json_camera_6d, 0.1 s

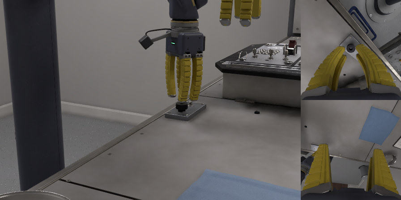R 152 -131 727, 0 96 27, -33 25 -91, 110. L 76 -8 1036, -1 97 25, -40 -23 89, 29. Camera 1103, 0 -96 -27
{"right": {"position": [0.152, -0.131, 0.727], "rotation": [0.944, 0.086, -0.318, -0.329, 0.253, -0.910], "gripper": 0.110}, "left": {"position": [0.076, -0.008, 1.036], "rotation": [-0.915, 0.092, -0.392, -0.402, -0.230, 0.886], "gripper": 0.029}}

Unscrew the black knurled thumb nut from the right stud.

{"right": {"position": [0.152, -0.131, 0.727], "rotation": [0.944, 0.086, -0.318, -0.330, 0.253, -0.910], "gripper": 0.110}, "left": {"position": [0.076, -0.002, 1.038], "rotation": [-0.915, 0.098, -0.390, -0.403, -0.223, 0.888], "gripper": 0.028}}
